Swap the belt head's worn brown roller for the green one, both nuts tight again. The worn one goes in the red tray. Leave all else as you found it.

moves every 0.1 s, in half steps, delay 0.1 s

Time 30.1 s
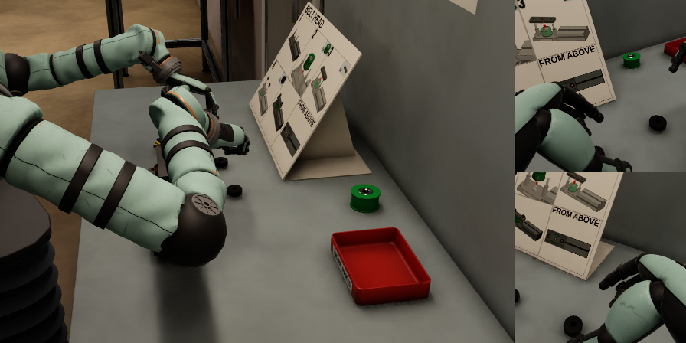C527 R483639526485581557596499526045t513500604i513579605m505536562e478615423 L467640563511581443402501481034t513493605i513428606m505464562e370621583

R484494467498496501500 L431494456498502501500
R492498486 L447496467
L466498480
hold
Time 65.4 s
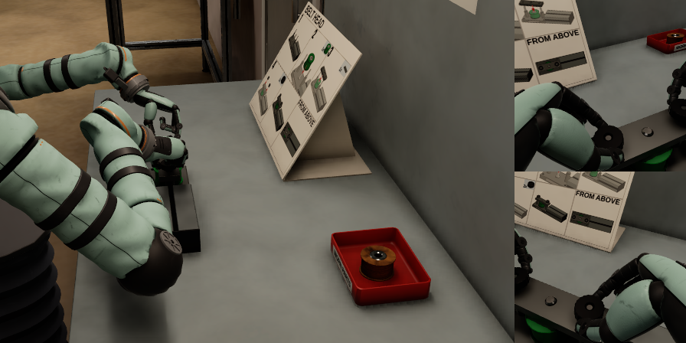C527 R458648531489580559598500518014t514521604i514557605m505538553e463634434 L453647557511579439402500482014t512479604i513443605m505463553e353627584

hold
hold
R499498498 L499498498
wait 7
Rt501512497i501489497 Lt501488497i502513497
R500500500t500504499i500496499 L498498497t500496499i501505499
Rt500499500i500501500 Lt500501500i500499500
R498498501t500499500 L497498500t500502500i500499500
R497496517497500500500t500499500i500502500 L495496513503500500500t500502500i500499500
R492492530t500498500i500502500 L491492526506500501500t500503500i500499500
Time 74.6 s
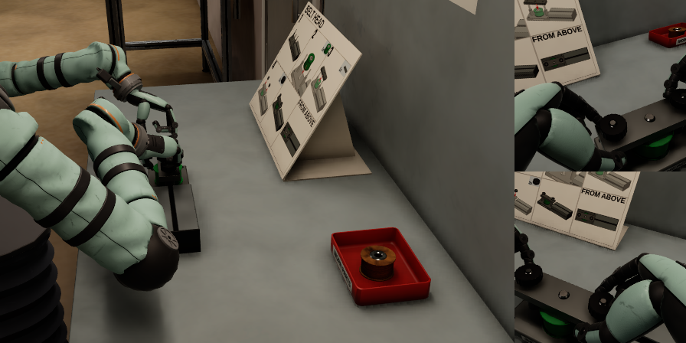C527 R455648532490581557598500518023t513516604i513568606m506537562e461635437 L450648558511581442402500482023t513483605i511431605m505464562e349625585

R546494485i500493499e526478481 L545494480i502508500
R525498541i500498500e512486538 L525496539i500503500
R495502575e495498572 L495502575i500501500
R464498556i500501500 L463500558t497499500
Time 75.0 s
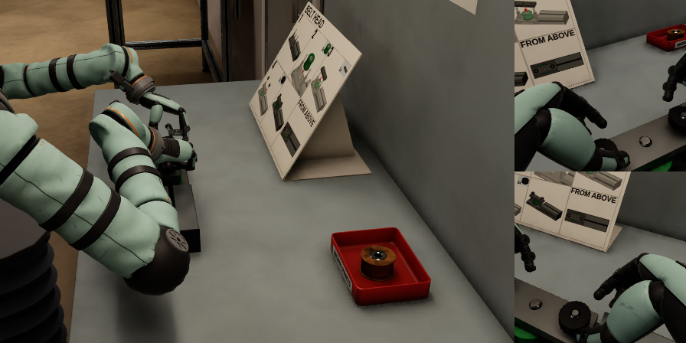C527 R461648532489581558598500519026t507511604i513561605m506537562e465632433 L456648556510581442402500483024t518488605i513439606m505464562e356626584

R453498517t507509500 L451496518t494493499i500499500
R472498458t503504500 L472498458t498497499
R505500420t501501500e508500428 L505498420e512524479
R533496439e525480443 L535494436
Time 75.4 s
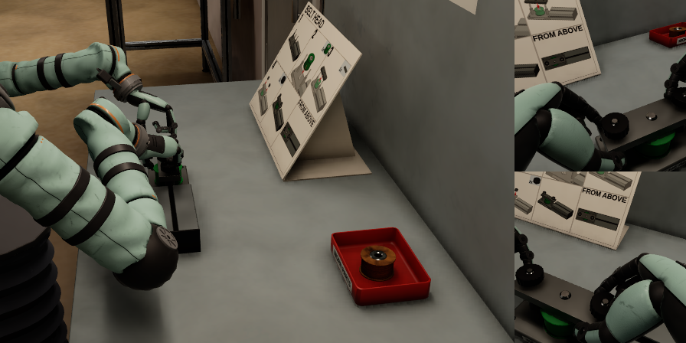C527 R455649532489581557598500518023t513517604i514568606m506537562e461635437 L449648558511581442402500481023t512483604i511432606m505464562e349625585

R546492482i499494499e527476483 L545494477t500501500i502508499
R525496541t499500500e514486540 L524496540
R496502577t499497500i500502500e497496571 L496504577t500504500i500498500
R479500550500492500500 L477500551499492498500
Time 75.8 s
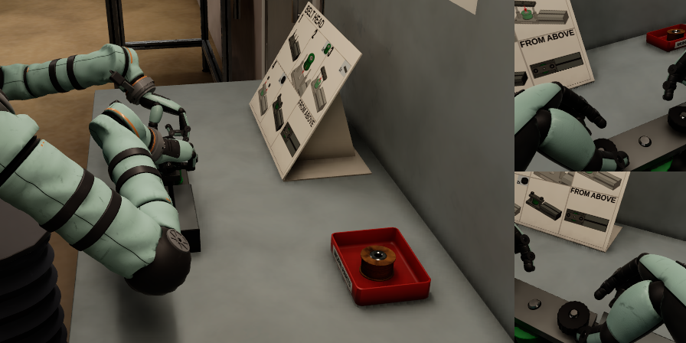C527 R461648531489581558598500518024t505513604i513562605m506537562e465631433 L456648556510581442402500483023t519487605i513439605m505464562e356626583

R475504513500486500500t514502502 L474500511500484500500
R489500488500484497500t511504501 L486498483500482500500t496498500
R499496474502484499500t503504500i500498500 L497494472500482500500t499497500i500503500
R501494477503488500500t499509500i500492500 L500494476t500491500i500509500
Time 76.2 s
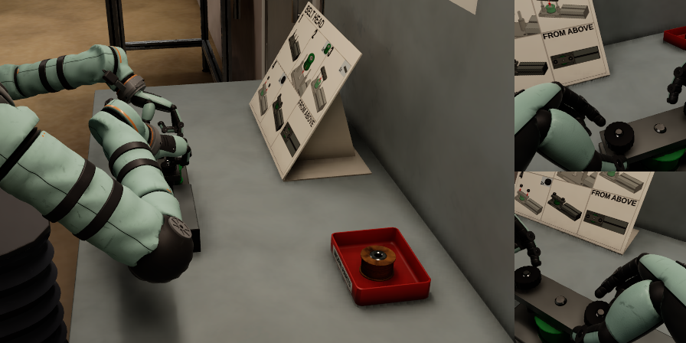C527 R458649534484581556596500529024t515513605i513564605m506537562e467630434 L452648559517581443404500471025t512487604i513435605m505464562e351627584

Rt498512500i500488500 L498494487t500488500i500512500
Rt498509500i500491500 L496498498502500499500t500489500i500508500
Rt500506499i501495499m500500499 Lt501500500i500503499
Rt501515495i502486495m500500497 Lt501492497i502513496m500500499
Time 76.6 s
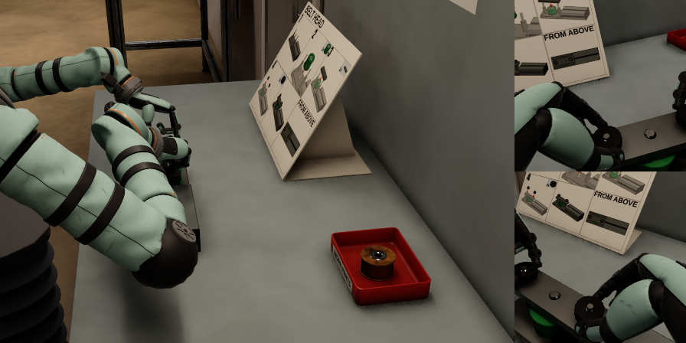C527 R458648532481581556595500532015t513519605i512558606m506537562e468628431 L453648557519581444405500469014t513479605i512441606m505464562e350628583

R500498500500504500500t503524491i504478491 L500498500498502501500t501483494i503522492m500500497
R499498498500516500500m500500497 L500498500500516500500t501477492i504526490
R496498498499530498500t503527490i503477491m500500497 L500496500500530500500i504524491m500500497
R494496499499538498500e454540535 L501496502500536500500t501477492i505525491m500500497
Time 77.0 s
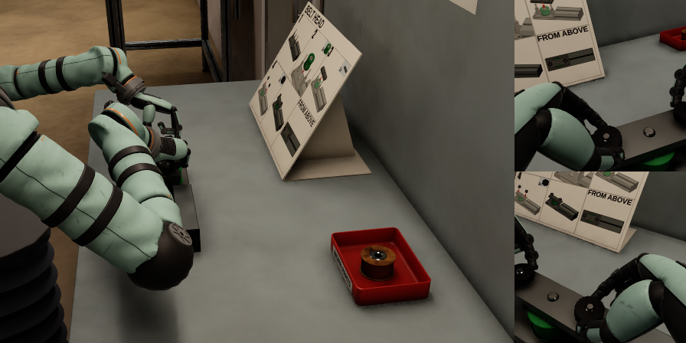C527 R458648532485581557597500524014t512520604i515556605m506537559e467630432 L453648557514581443403500476013t514478604i512443605m505464559e351627584

R493496500500538500500t504527491m500500497e436548538 L501496502500538500500
R496498501500538500500t506526491e412560539 L501496502500538500500m500500497
R496500501500536500500e402556538 L501496502500536500500
R498500501499524498500t509525491m500500498 L505496504500522500500t501479492i492511495m500500497
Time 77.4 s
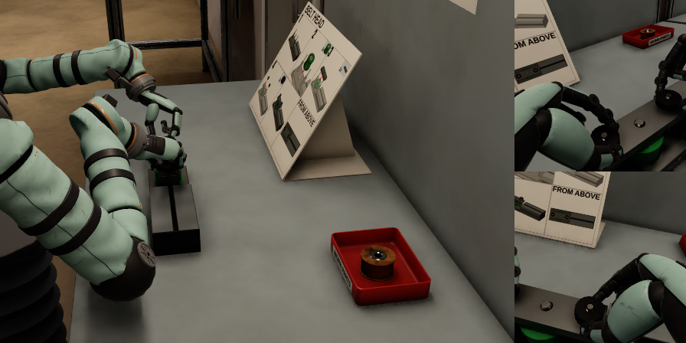C527 R457648531501581559600500497012t509522604i512556605m506537556e452641439 L452648556498581441400500504003t514475603i524456603m505464556e357623586

L505496507500508500500
Lt502479492i494511494
R502500503500502500500t509524492i504476491m500501498 L506504515503500500500t502480493i499517492m500499499
Li502516492m500499499
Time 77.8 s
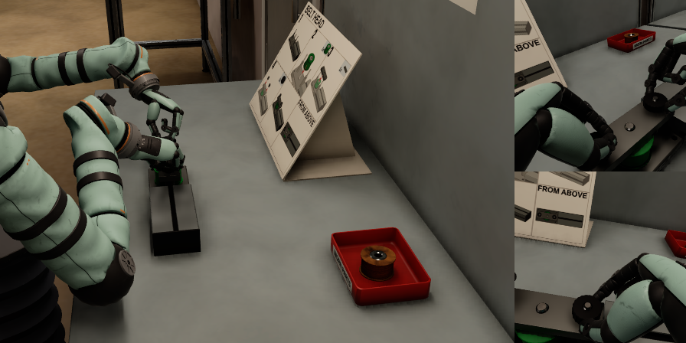C527 R457648531506581558600500490012t511522604i513556605m506537554e445645443 L452647554494580441401500511000t515465600i515457602m505464554e360622585

R501500509498500501500 L501502509498500501500t500489496i502513494
hold
L500502507
Rt509526491
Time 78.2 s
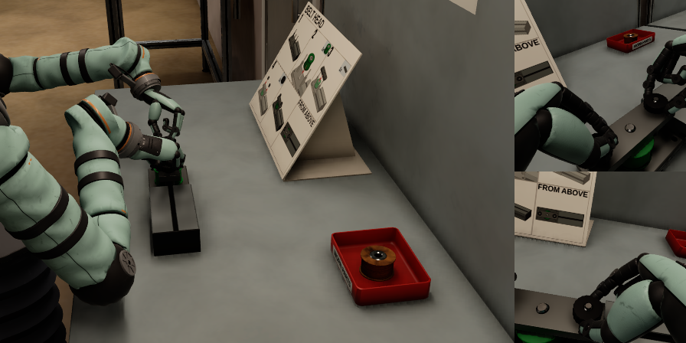C527 R457648531505581558600500490013t510521604i515556605m506538553e445645442 L453647554493580440401500512000t516465601i516458603m505463553e361622585

R500498503 L500498503500500500500
hold
Rt510526491
hold
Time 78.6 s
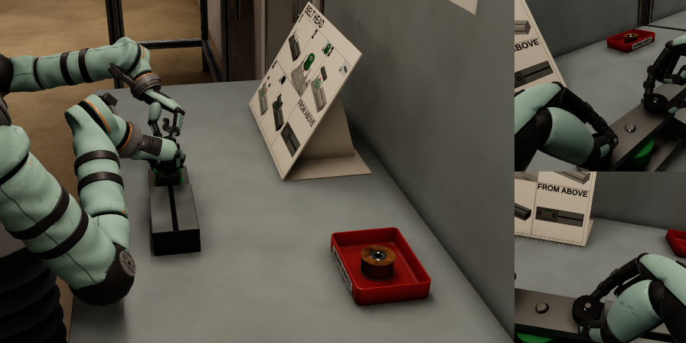C527 R457648531505581558600501490013t511521604i516556605m506538553e444645442 L453647554493580440401500512000t516465601i516458603m505463553e361622586

Rt510525491
Rt505512497i500489497 L500502510t499492497i501509495m500500501
R499498506502502499500t499500500i500501500 L498506518504498499500t498505501i499495500m500501504
R500498507t499499500 L501506522t496519503i498480503m500501507
Rt500498500i501501500 L501506522t496524503i498476503m500499506
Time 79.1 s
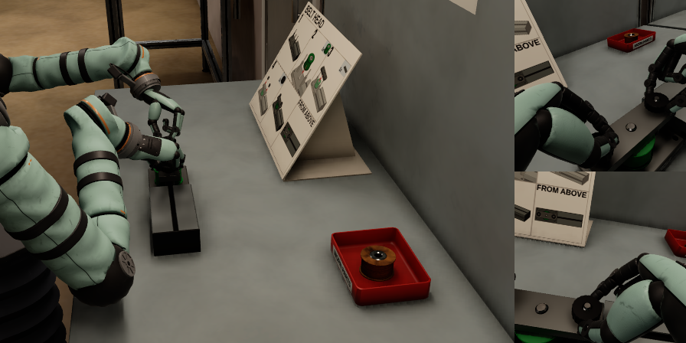C527 R457648531506581559599500489015t510520604i515557606m506538553e444645442 L453647554493580441401500512000t517465601i516456603m505463555e361622586

Rt501498500i501501500 Lt496525503i497473503m500500505
Rt501497500i500503500 Lt497516501i496474501m500500504
Rt502490500i499510500m500499504 Lt499505500i495481499
Rt503490500i498509500m500498506 L499496496t500499500i498499499m500500501
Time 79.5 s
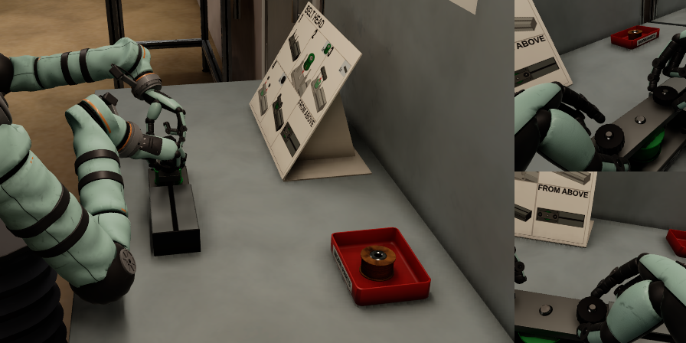C527 R458649533506581558599500489019t510517604i516560606m506538553e444645443 L453648558493581441401500511033t512491605i513428605m505463562e360622586

Rt502493500i497505500m500498506 Li500506500
Rt501499500m500500505 Li501508501
Ri499500500m500501504
Rt500502500
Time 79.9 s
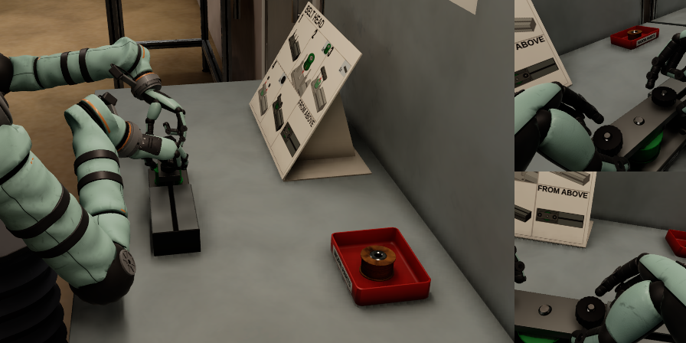C527 R457648532506581558599500489029t513510604i513567606m506536560e444645443 L453648557494581441401500511029t513489604i512431605m505463562e360622586

hold
R502500499 L502498499
Rm500500501
hold
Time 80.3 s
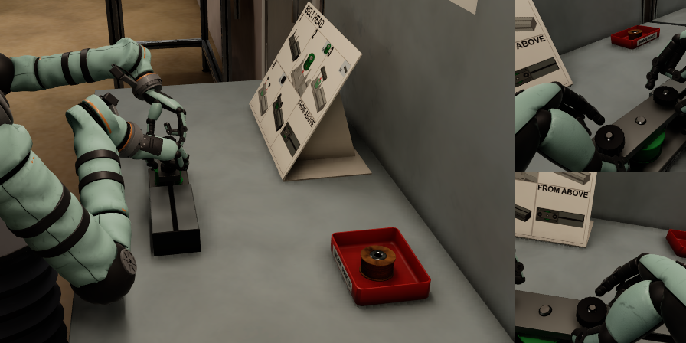C527 R458649532506581558599500489028t513511604i513567606m506537562e444645443 L453648557494581441401500511028t513489605i512433606m505463562e360622586

hold
Lt500501500i500501500
L499498506t500497500i500505500
L501498512
L502498516t500496500
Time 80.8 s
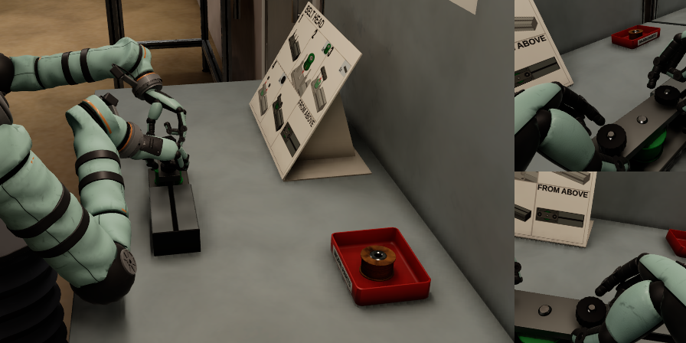C527 R458649532506581558599500489028t513511604i513567606m506537562e444645443 L453648558494581441401500511026t513488605i512435606m505463562e360622586

L498496518i500504500
L487496517t500489499i501512498m500500498
L476494505t500499500i500502500m499500500
L477498465t500499500i500498500m500500501
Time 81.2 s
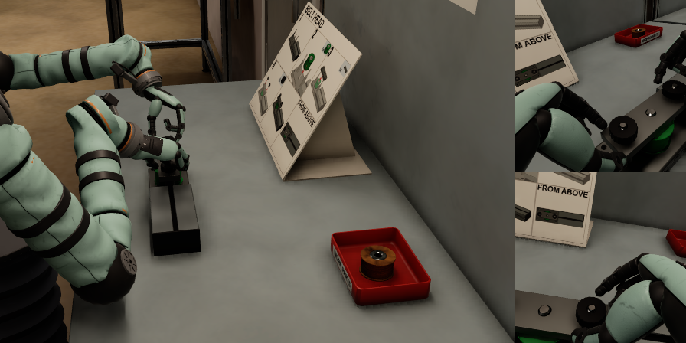C527 R458649532506581558599500489028t513511604i513567606m506537562e444645443 L452648562494581441401500511016t513481604i513443605m505463561e360621587

L490502428t500503500i500494500m500500501
L516500430
L539494465i502507500
L537494528
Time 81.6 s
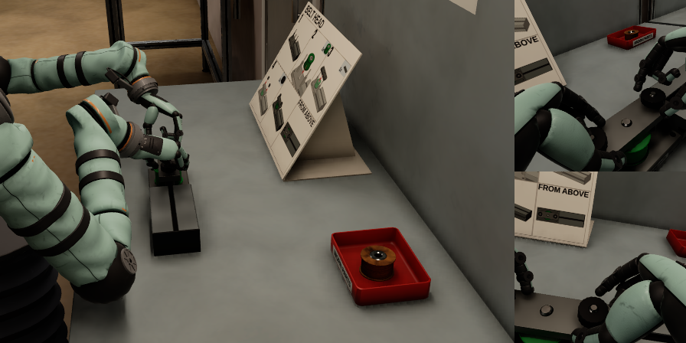C527 R458649532506581558599500489028t513511604i513567606m506537562e444645442 L453648552494581441401500511021t513483604i513436605m505463562e359623586

L519502568t500504500i500497500
L493502549t496503500i500495500
L478500514t491500500
L480498485t493499500i500498500
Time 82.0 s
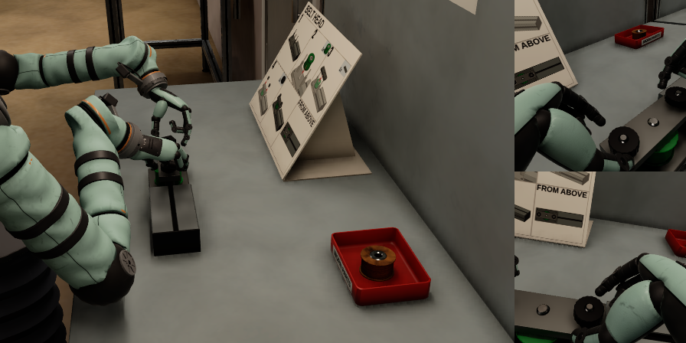C527 R458649532506581558599500489028t513511604i513567606m506537562e444645443 L455648560494581441401500511028t515489605i513434605m505463562e363621586

L490494475t498500500
L496494481t499499500
hold
hold
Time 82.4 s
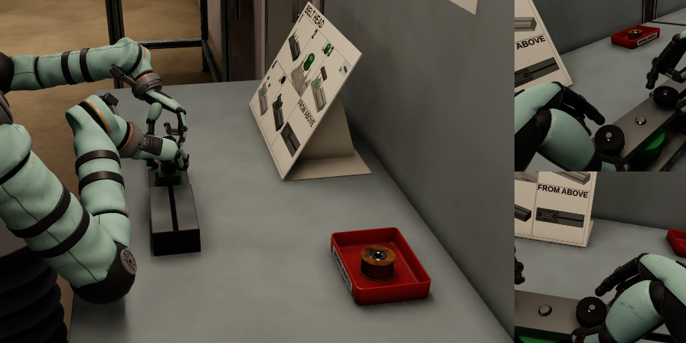C527 R458649532506581558599500489028t513511604i513567606m506537562e444645443 L453648557494581441401500511028t512489605i513433605m505463562e360621586

hold
R500482490502496499500 L500480510500496500500
R500464480502494499500t500497500i500503499 L498460518498492501500t500503500i500497500
R508452470503490500500t500492500i500509499 L494448529497488500500t500508500i500491500
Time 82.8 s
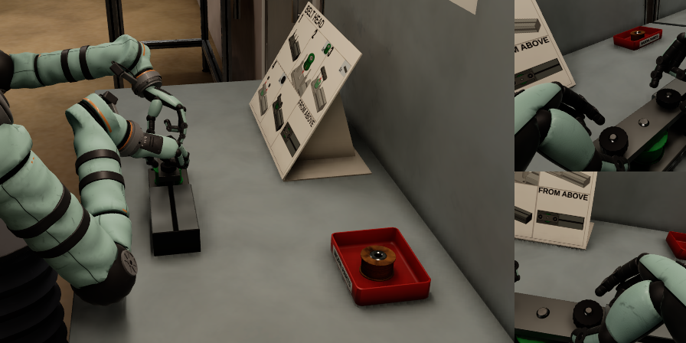C527 R458646531506581559600500491028t513511604i513567606m506537562e445645442 L453646559495581441400500509028t512489605i513433605m505463562e360621587

R523446464503488500500t500486500i500514500e530488473 L486440539497484500500t500514500i500486500
R546450462503486500500t500483500i500516500e552476460 L474438553496482501500t500517499i500483499e466474522
R565456461504484499500t500485499i500514499e565466446 L463440561494480499500t500516498i500486498
R577460460504484499500e565460436 L456444566494480499500
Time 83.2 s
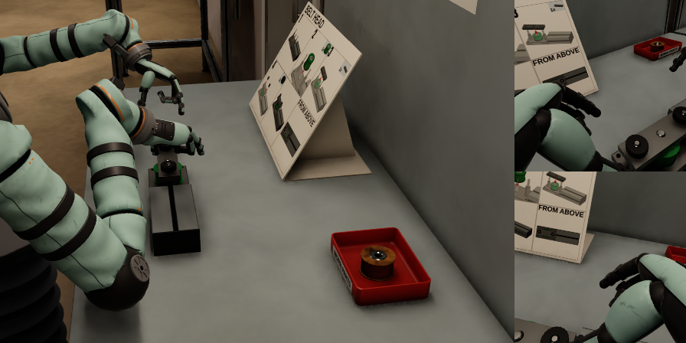C527 R465636524499579561600500501052t513496605i513584605m506537562e450643436 L449633569502579439400500496051t512503605i513417605m505463562e355615592

R580460460504484499500t500496499e561454434 L457446563496482501500
R578462461503484500500e551450434 L465456550496486501500
R574466462503486500500e540454439 L476468535497490500500
R559472470504490499500e528464453 L487482517
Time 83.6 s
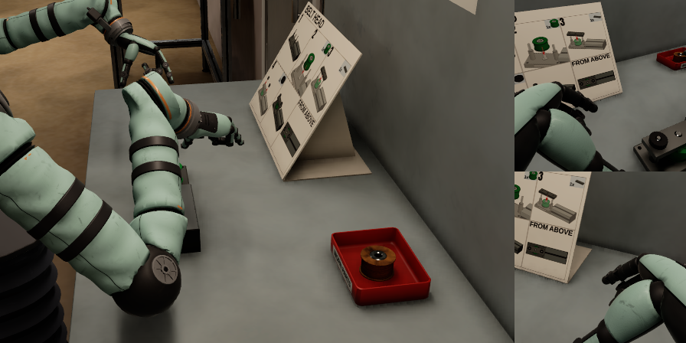C527 R482628515492578562599500513060t513490603i513588604m506537562e463633422 L441623582511577437401500484061t512511603i513411604m505463562e344608596

R541480478503492500500
R521488488
R505494497
hold
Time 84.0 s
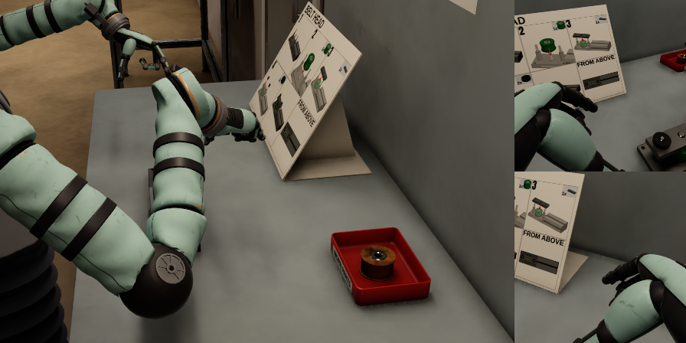C527 R490625512488577563598500518060t513490603i513588604m506537562e468627414 L441622583511577437402500482061t512511603i513411604m505463562e342607596

hold
R499498498502500499500
hold
hold
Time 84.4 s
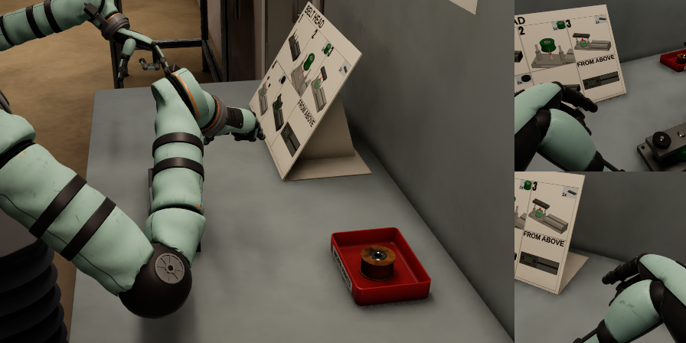C527 R490625512489577563598500518060t513490603i513588604m506537562e468627414 L440622583511577437402500483061t512511603i513411604m505463562e342607596

hold
hold
hold
L498496497
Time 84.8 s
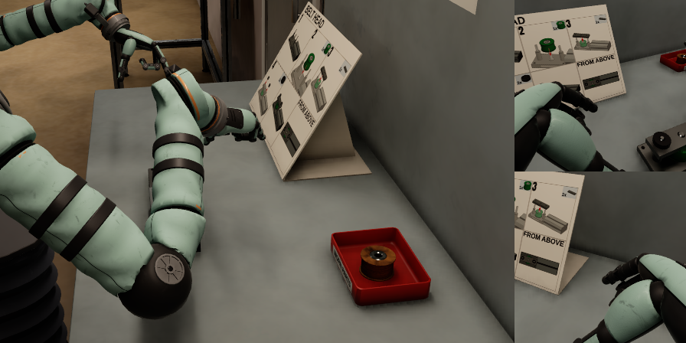C527 R490625512489577563598500518060t513490603i513588604m506537562e468627414 L441622583511577437402500483061t512511603i513411604m505463562e342607596

hold
hold
hold
hold
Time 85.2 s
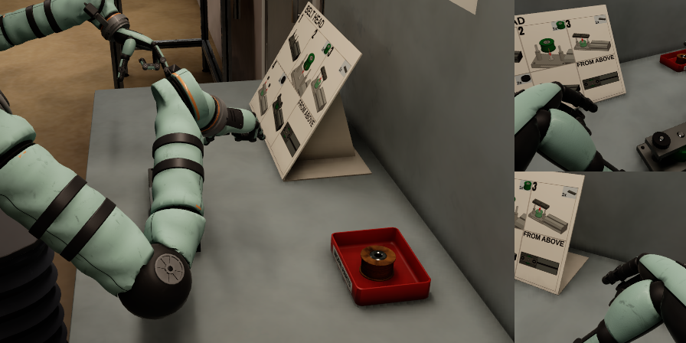C527 R490625512489577563598500518060t513490603i513588604m506537562e468627414 L440622583511577437402500483061t512511603i513411604m505463562e342607596

done
